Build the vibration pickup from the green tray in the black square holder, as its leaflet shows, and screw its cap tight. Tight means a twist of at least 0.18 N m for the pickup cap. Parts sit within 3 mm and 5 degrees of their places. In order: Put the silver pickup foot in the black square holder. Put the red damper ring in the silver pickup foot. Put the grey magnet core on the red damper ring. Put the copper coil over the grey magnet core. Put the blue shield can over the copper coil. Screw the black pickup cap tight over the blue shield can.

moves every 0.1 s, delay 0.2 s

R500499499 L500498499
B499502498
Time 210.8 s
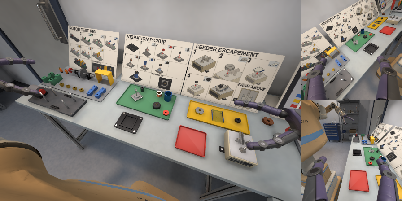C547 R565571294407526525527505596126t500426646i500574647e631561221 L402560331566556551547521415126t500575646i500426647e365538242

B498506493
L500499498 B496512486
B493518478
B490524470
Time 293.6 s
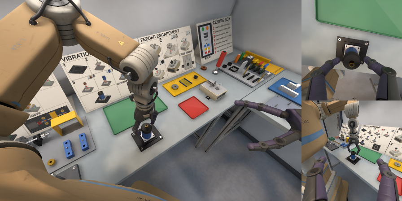C547 R565571294407526525527505596126t500426646i500574647e630560220 L495616316501600500564499577060t500539646i500462646e449518326

L498499499500438500500
L499499499500438500500
L499499499500437500500t500499500i500502500e501507501
L499499499500438500500t500495499i500508499e501502500
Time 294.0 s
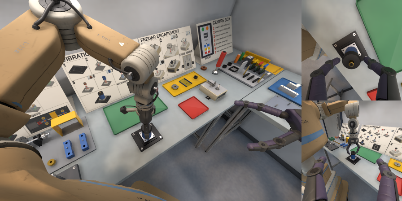C547 R565571294407526525527505596126t500426646i500574647e630560220 L495616316501600500481500598060t500539646i500462646e448521327

L499499499499438500500t500499500i500502500e501496499
L499499499499437500500t500499500
L499498500500444500500
L499499499500468500500
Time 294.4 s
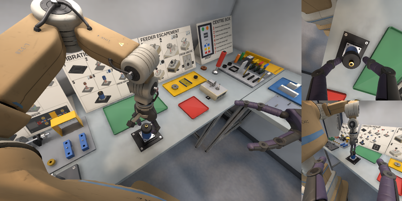C547 R565571294407526525527505596126t500426646i500574647e630560220 L495616315500600500411500547053t500536646i500467646e448522328

L499499499500488500500
hold
hold
L498499499500503500500t500492500i500508500
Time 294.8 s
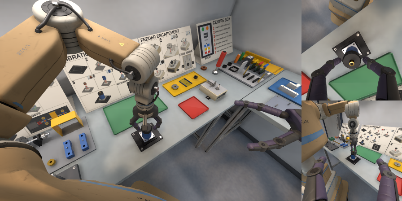C547 R565571294407526525527505596126t500426646i500574647e630560220 L495616316500600500400500496055t500536646i500465646e448523328

L498499499500505500500t500488500i500512500
L499499500500508500500t500489500i500511500
L499499500500513500500t500495499i500510498
L499499499500530499500t500485495i500524492
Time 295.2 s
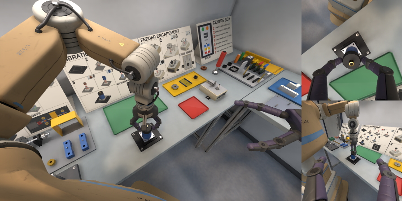C547 R565571294407526525527505596126t500426646i500574647e630560220 L495616316500600500400500499044t500530646i500469647e448523328

L499499499500547499500t500476490i500537484e502493498
L498499499500555500500t500475490i500537484
L498498499501557500500t500473490i500539483
L498498499501557500500
